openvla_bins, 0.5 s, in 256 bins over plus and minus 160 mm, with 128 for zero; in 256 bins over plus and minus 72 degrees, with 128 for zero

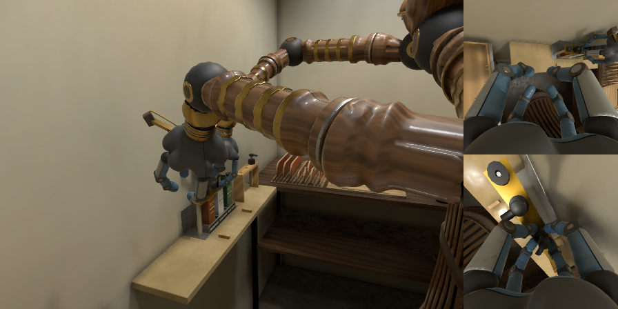R -61 98 1150, -17 92 36, 14 -34 93, 26, tips 0 -23 178, 24 -1 179, 2 23 177, -22 0 176. L -100 65 734, -22 62 75, -35 -77 53, 43, tips 0 31 179, 31 0 179, 0 -31 179, -31 0 179. Base. Camera 552, -4 -96 -27

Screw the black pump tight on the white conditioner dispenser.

128 126 128 123 150 136 40 128 116 133 145 126 137 131 143 135 118 128 133 128 128 128 128 128 128 56 128 128 128 128 128 128 128 128 128 128 128 128 128 128 128
